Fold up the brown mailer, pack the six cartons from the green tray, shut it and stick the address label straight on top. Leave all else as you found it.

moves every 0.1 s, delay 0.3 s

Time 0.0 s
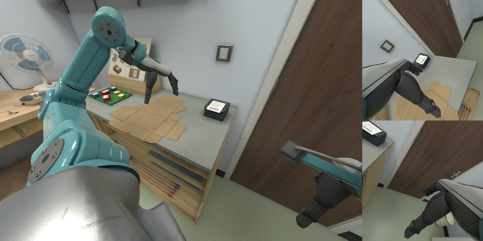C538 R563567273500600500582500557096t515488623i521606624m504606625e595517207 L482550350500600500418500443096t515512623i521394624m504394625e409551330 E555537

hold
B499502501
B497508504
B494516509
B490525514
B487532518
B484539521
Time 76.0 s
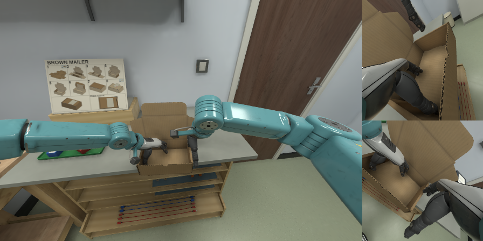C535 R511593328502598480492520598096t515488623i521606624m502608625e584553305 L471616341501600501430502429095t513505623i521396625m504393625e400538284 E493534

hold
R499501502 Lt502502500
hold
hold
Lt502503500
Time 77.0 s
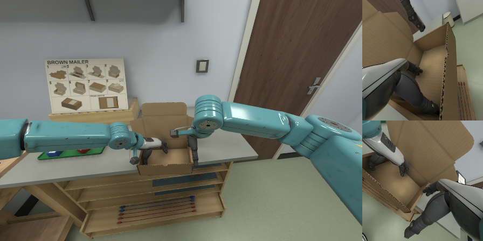C535 R511593328502598480493520598096t515488623i521606624m504606626e584553305 L470616341501600501429502429096t515506623i521396625m505393625e400538284 E493534

hold
Lm498500500
Lt502501500
hold
Lt502501500
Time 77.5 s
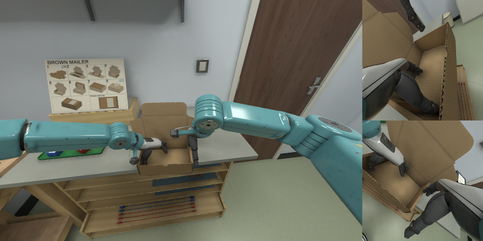C535 R511592329502598480493520598096t515488623i521606624m504606626e584553305 L470616341501600502429502430096t516506623i521396625m504393625e400539284 E493534

Lm499500501
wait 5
R499507499500502500500 Lm499501501
R499513497500503500500
R499515498 Lt501501500
R500514500500501500500
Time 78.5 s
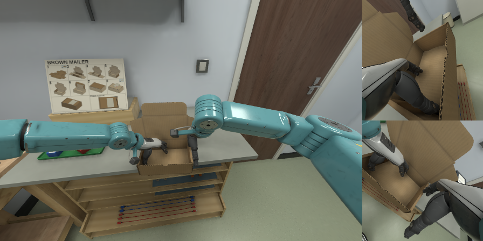C535 R511593329502598480493520598096t515488623i521606624m504606626e584554305 L471616341501600501429502430096t516506623i521396625m504393625e400539284 E493534

R500513500
R500514500
R501514501
Ri501500500 Lm499502501
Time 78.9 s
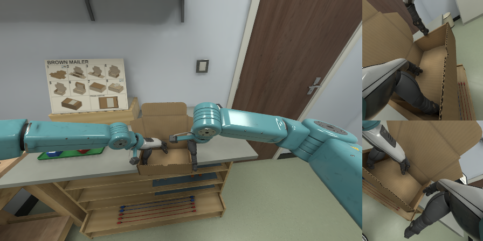C535 R510597328501598480495520598096t515488623i521606624m504606626e584556305 L470616341501600502429502430096t516506623i521396625m504393625e400539284 E493534

R502512501
Lm499503501
Ri502501500
Lm500503501
